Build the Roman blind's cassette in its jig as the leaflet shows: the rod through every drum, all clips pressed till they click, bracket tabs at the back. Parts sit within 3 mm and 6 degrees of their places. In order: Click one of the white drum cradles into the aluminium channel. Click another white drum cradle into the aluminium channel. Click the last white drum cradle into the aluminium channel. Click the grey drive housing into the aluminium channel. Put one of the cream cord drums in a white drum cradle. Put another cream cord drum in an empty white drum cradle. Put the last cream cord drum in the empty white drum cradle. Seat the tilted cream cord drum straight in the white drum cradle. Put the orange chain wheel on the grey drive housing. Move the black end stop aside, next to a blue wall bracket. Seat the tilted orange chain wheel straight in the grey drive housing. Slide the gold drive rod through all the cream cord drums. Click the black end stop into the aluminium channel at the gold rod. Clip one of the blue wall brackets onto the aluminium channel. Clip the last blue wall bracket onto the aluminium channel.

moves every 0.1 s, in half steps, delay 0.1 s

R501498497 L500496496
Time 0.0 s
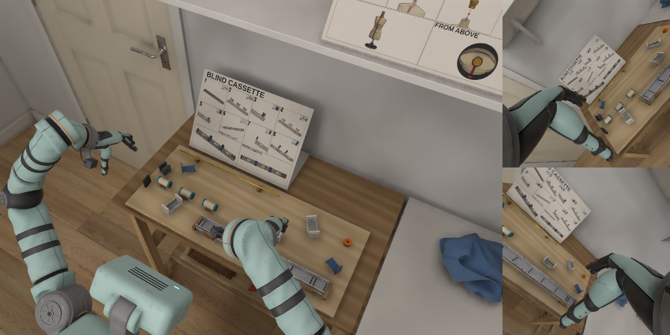C551 R506700361500600500557500582080t513490603i518589604m503589605e528686283 L412689415500600499442499418081t513510603i518411604m503410605e351701395

R498492496 L497490495
R496478493502500499500e495482496 L496478493502500499500e493478490
R495462491e492462489 L495464491e485458481
R494450489502500499500e489450488 L493450488502500499500e485446481
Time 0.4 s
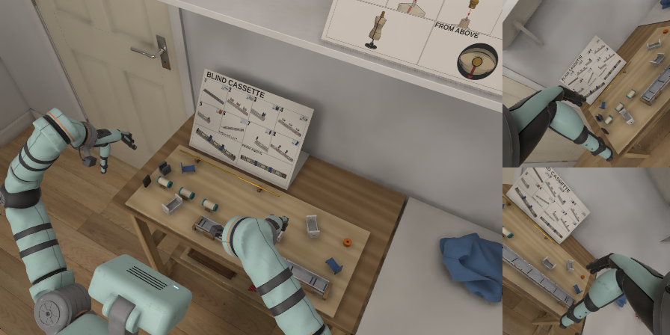C551 R506696361500600500557500582080t513490603i518589604m503589605e526681281 L411685415500600500442500418081t513510603i518411604m503410605e349696392

R495446491e486448491 L497444490e492442481
R500446496e486450494 L500444496e496442484
R503456501e488454495 L502454499e496450488
R503462501e490456494 L503460501e494454489
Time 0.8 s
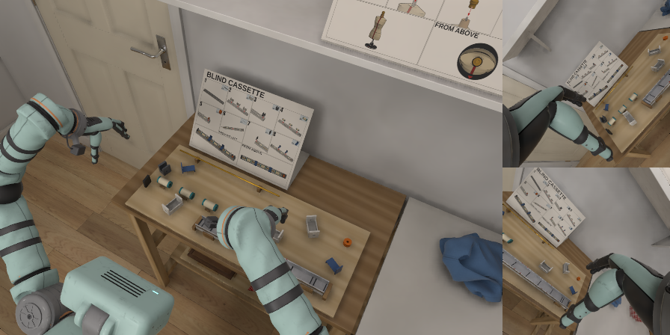C551 R505685360501600501557499582080t513490603i518589604m503589605e524672279 L411674414501600500442500418081t513510603i518411604m503410605e347686389

R502460499e492456493 L500460500502500499500e494456489
R501458497502500499500e491456496 L498458496e494454489
R498458496e491456496 L500458496e496454488
R501460497e489458497 L501460497e497454490
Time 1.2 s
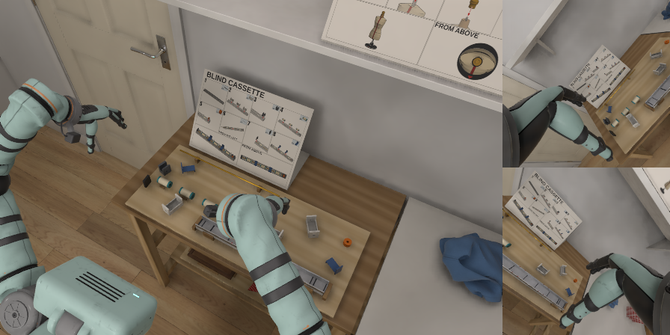C551 R505677360501600501557499582080t513490603i518589604m503589605e521661277 L411666414501600501442501418081t513510603i518411604m503410605e345675386

R502464499e490460498 L502462499500500500500e498456492
R503466501e492460498 L503464501e499458494
R503462501e490458498 L503462501e498456492
R502462499500500500500e491458500 L502462499500500500500e500456491
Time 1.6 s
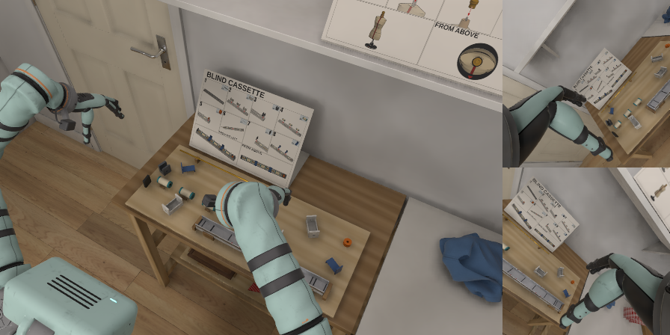C551 R506669361501600501557499582080t513490603i518589604m503589605e519651275 L411658414501600500442500418081t513510603i518411604m503410605e344665383

R502466499498500501500e491460500 L502464499e501458493
R503474501e494464501 L503474501500500500500e497462495
R503488501e498478501 L503486501498500501500e499476498
R503498501 L503496501
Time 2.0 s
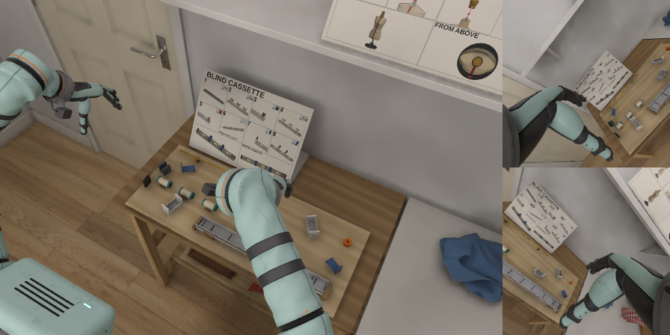C551 R506662361501600500557500582080t513490603i518589604m503589605e517641274 L412652415500600499442499418081t513510603i518411604m503410605e343655381

hold
hold
hold
hold
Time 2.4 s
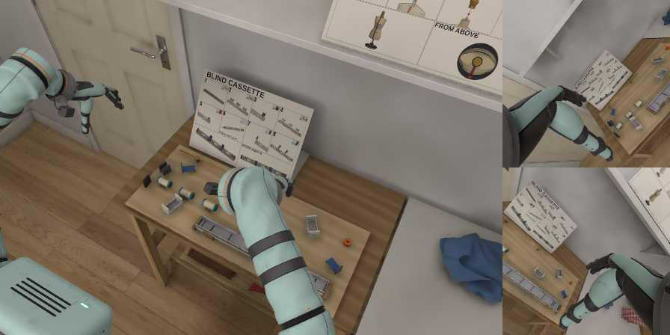C551 R507663362500600500557500582080t513490603i518589604m503589605e517641275 L412652416500600499442499418081t513510603i518411604m503410605e343655381

B503501501
B512503504
B525505509
B537508513
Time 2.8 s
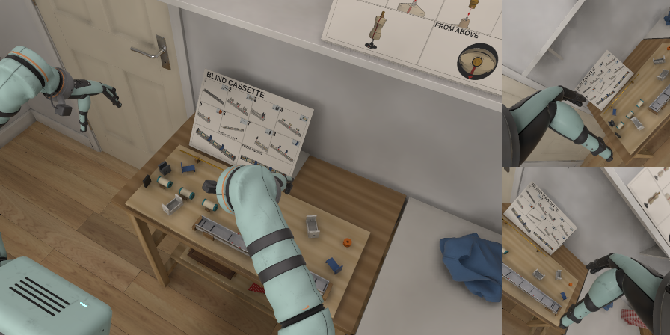C551 R507662366501600501556499583080t513490603i518589604m503589605e519641282 L411651419500600500443500417081t513510603i518411604m503410605e344655386

B546510515
B551511517
B551512518
R494492492 B546511516
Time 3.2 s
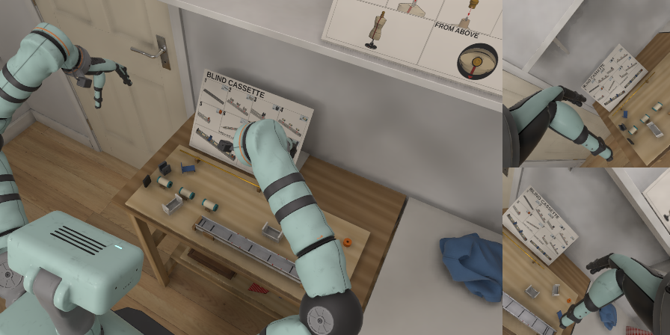C551 R511664395500600499552501586080t513490603i518589604m503589605e527641308 L414653443500600499448499415081t513510603i518411604m503410605e347655403

B537508513
B526506509
B512503504
hold
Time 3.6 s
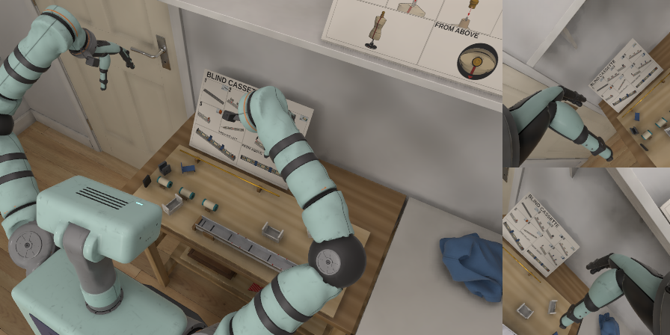C551 R511663409501600499549500587080t513490603i518589604m503589605e530641321 L412652454500600499450499413081t513510603i518411604m503410605e346655412

hold
hold
hold
hold
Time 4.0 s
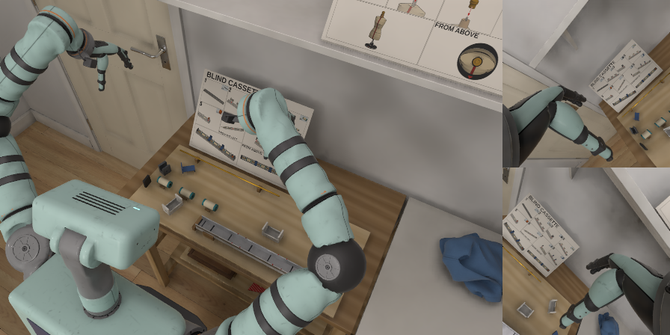C551 R511663407501600500549500587080t513490603i518589604m503589605e530641322 L412652452500600499450499413081t513510603i518411604m503410605e347655412

hold
hold
hold
hold
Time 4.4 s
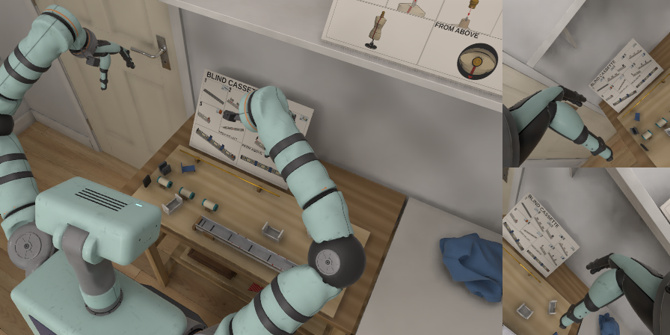C551 R511663408500600500549500587080t513490603i518589604m503589605e530641322 L412652453500600499450499413081t513510603i518411604m503410605e347655412

E500501
E494514
E483539
E473562
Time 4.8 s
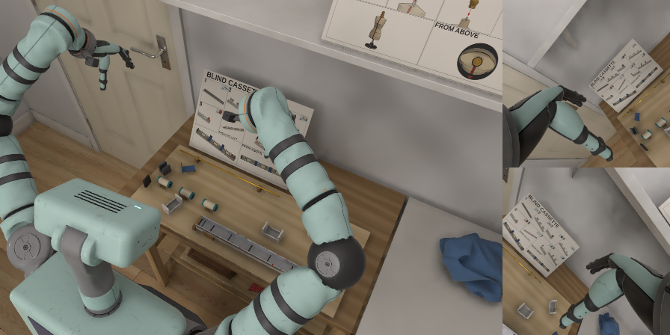C551 R512663408500600500549500587080t513490603i518589604m503589605e530641322 L412652453500600499450499413081t513510603i518411604m503410605e347655412

E470569
E477553
hold
hold
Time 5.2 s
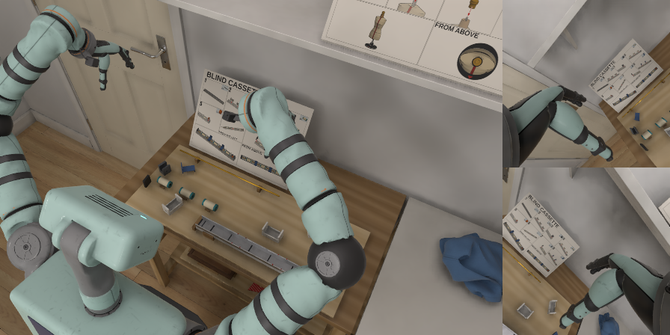C551 R511663407500600500549500587080t513490603i518589604m503589605e530641322 L412652452500600499450499413081t513510603i518411604m503410605e347655412

hold
hold
hold
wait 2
R499498498501500502500
